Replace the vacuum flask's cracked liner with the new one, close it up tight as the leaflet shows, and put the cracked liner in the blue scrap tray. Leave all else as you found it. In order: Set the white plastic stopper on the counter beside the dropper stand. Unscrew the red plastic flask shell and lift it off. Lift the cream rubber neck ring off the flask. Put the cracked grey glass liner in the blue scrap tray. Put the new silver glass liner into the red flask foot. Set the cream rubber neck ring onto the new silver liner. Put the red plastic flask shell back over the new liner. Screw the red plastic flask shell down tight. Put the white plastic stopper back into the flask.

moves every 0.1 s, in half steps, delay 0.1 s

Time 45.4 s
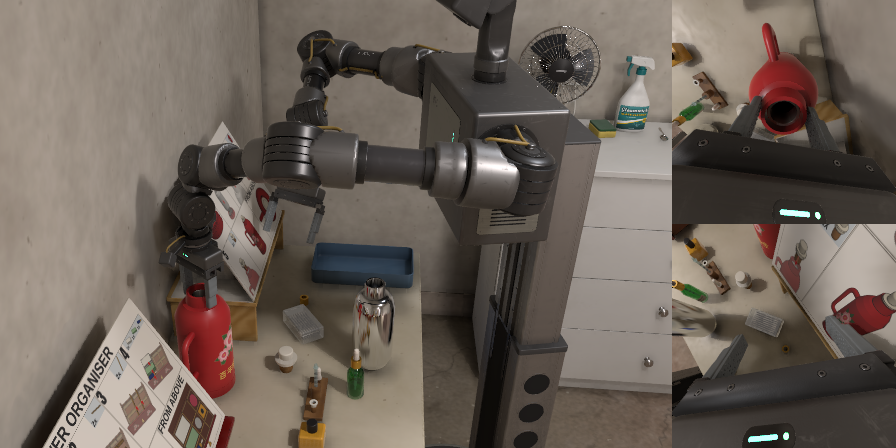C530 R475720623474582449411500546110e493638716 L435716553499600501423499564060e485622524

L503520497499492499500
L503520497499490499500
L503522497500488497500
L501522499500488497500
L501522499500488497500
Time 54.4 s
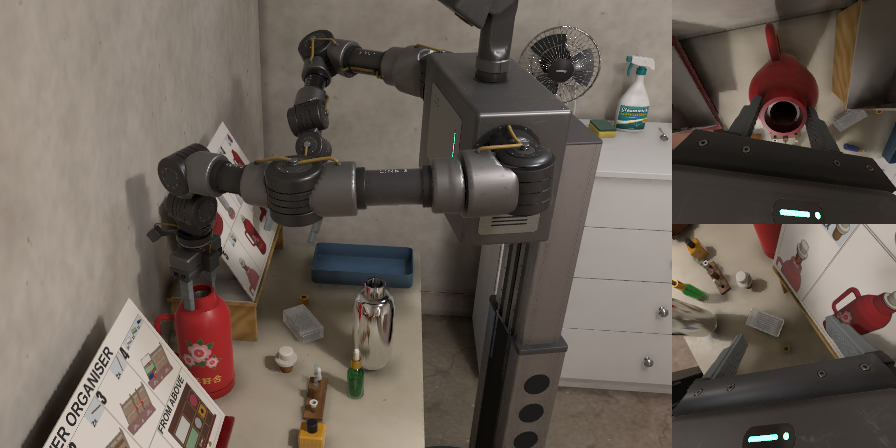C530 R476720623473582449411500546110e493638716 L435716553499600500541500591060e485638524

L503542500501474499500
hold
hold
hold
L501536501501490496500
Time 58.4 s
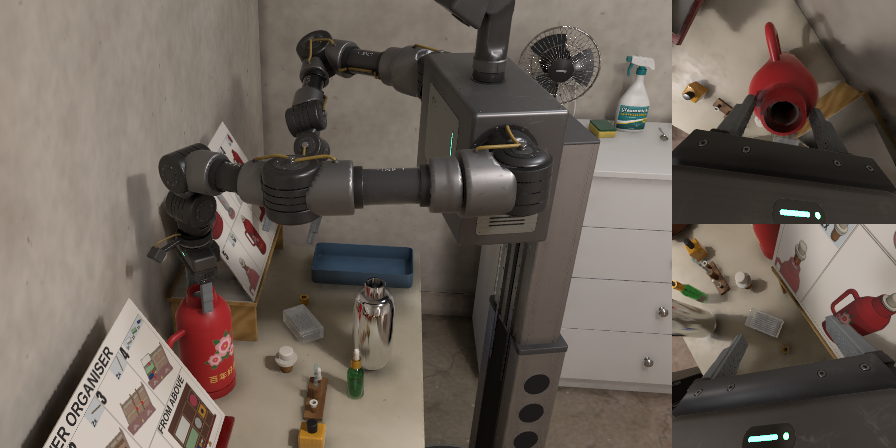C530 R475720622474582449411500546110e493638716 L435716553500600500454500589076e485636522

L503508503500566500500e498468496
L503504500500592500497e499452499
L501500499500610500500
L503502500500616500500
L501504499500616500500
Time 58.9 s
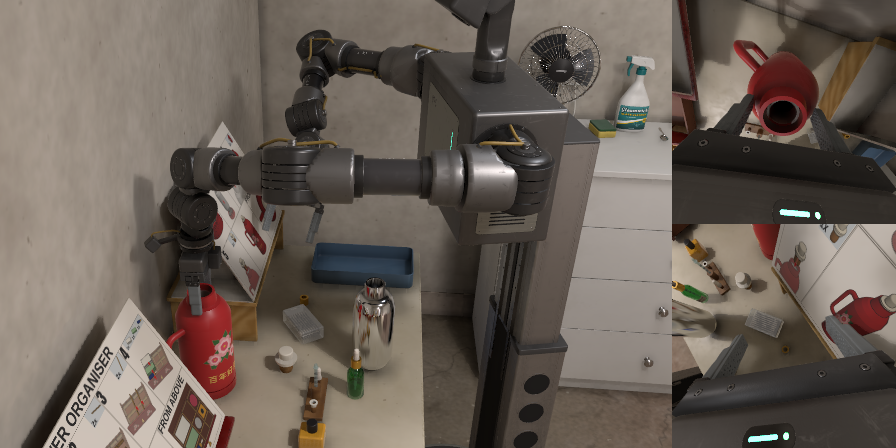C530 R475720622474582449411500546110e493638716 L436717553500600500515500599078e485629522

L500500500501616499500
L499500499500616500500
L500500500500616500500
L500500500499616501500
L500500500499616501500
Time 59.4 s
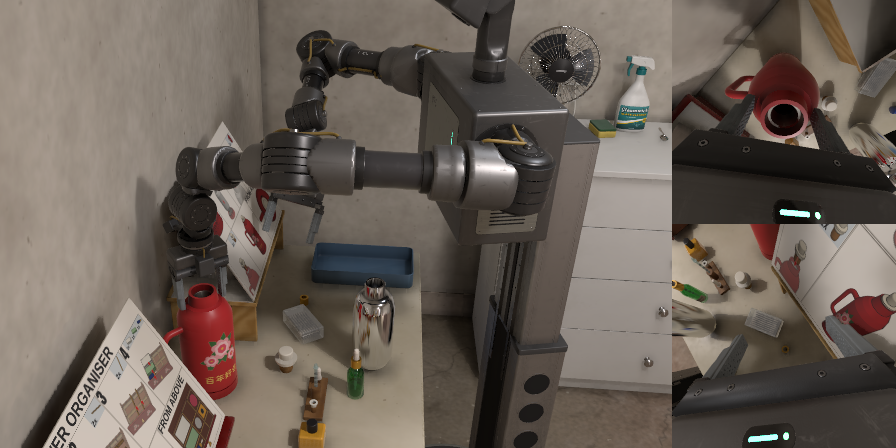C530 R475720622474582449411500546110e493638716 L436717553500600500589500546078e485625523

L499500499500616500500e502486504
L499500499500616500500
L499502499500616500500e500500500
L497500500500614503500e499500499
L499502499500614500500e500504497
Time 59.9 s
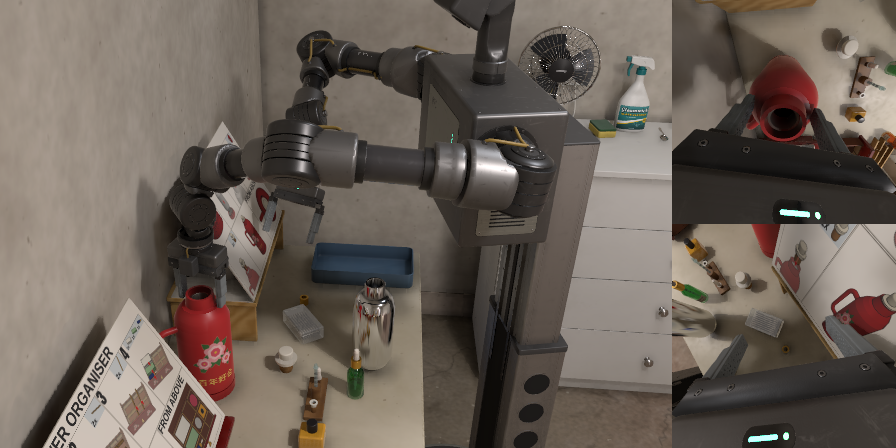C530 R475720622474582449411500546110e493638716 L436717553500600500584500446078e485622524

L497502497500608500500e500502497
L500504497500574500500
L499504501501534501500
hold
hold
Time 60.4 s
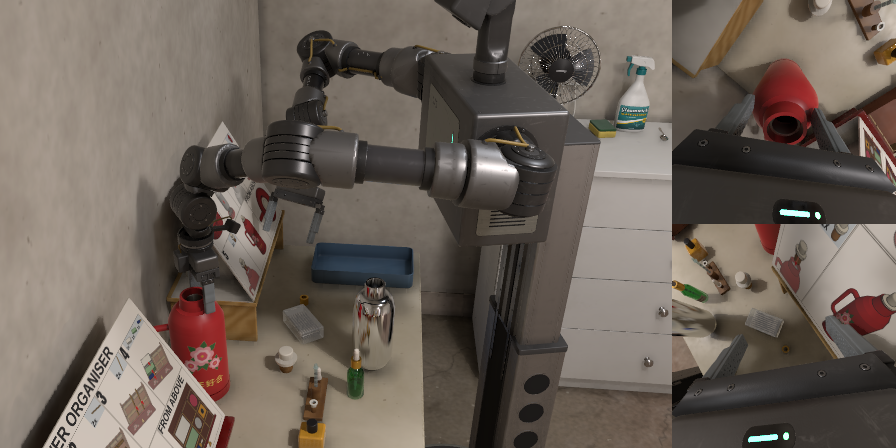C530 R475720622474582449411500546110e493638716 L436716553500600499547500412079e486621524

hold
L499494501503502500505
L499484501503506500513
L497472500503514500500
L499468499500522500500
L497472497500530500500
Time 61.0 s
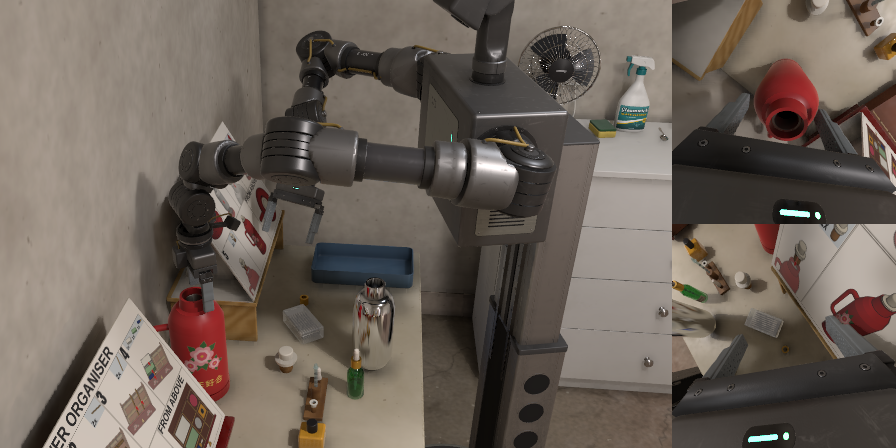C530 R475720622474582449411500546110e493638716 L435713553500600501540501408091e486618523

L499484499500538500500e500490500
L497494497500542500500
L497496494500542500500
L498498496500542500500e501500499
L500496497500544500500
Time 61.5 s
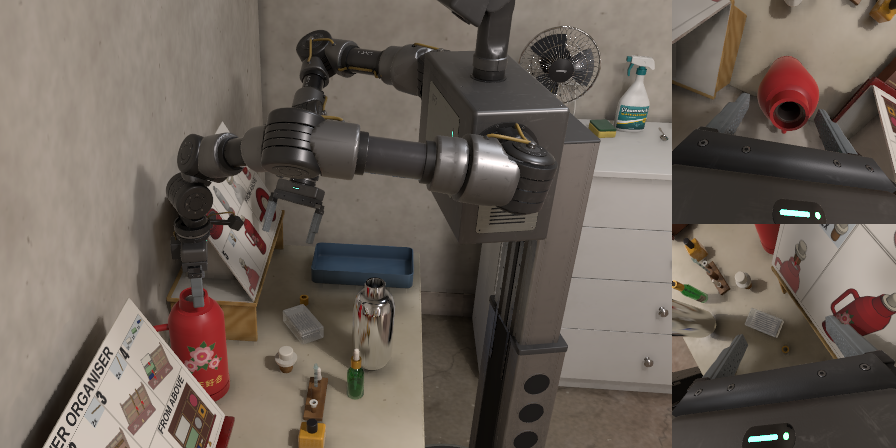C530 R475720622474582449411500546110e493638716 L435710552500600501508501400091e486616524

L500496497500544500500e501502496
L497494497500544500500
L498496496500542500500e498504496
L497496497500542500500
L499496499500542500500
